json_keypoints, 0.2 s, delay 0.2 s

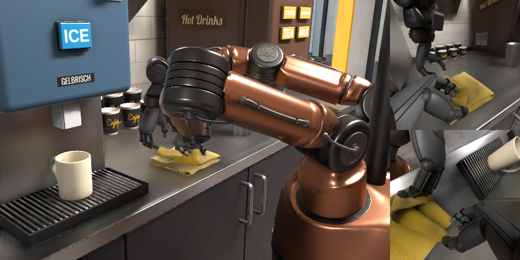R 558 119 79, 10 -56 -82, 8 83 -56, 32, tips 12 18 104, 17 62 106, 3 62 105, -10 62 102. L 426 104 75, 2 -69 -72, -100 4 -7, 32, tips 12 -17 104, 17 -62 105, 3 -62 105, -10 -62 102. Camera -223 900 446, 61 -74 -29, -77 -64 1
{"right": {"points": [545.5, 186.1, 177.1, 555.6, 97.4, 92.9, 559.5, 140.1, 64.2], "thumb": [12.3, 17.5, 104.4], "index": [17.4, 61.7, 105.6], "middle": [3.2, 61.7, 105.1], "ring": [-10.3, 61.8, 102.3]}, "left": {"points": [423.3, 187.5, 162.0, 400.0, 105.5, 73.7, 451.6, 103.4, 77.2], "thumb": [12.4, -17.2, 104.2], "index": [17.3, -61.7, 105.1], "middle": [3.1, -61.6, 105.2], "ring": [-10.3, -61.8, 102.0]}}

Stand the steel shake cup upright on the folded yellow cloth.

{"right": {"points": [550.4, 126.9, 240.3, 550.5, 61.5, 135.6, 556.7, 116.0, 117.5], "thumb": [12.3, 11.5, 104.4], "index": [17.4, 66.7, 105.6], "middle": [3.2, 66.7, 105.1], "ring": [-10.3, 67.9, 102.3]}, "left": {"points": [400.1, 237.0, 225.0, 377.5, 172.7, 122.8, 429.0, 170.1, 126.2], "thumb": [12.3, -17.4, 104.6], "index": [17.2, -61.7, 105.0], "middle": [3.1, -61.7, 105.2], "ring": [-10.3, -61.9, 102.0]}}
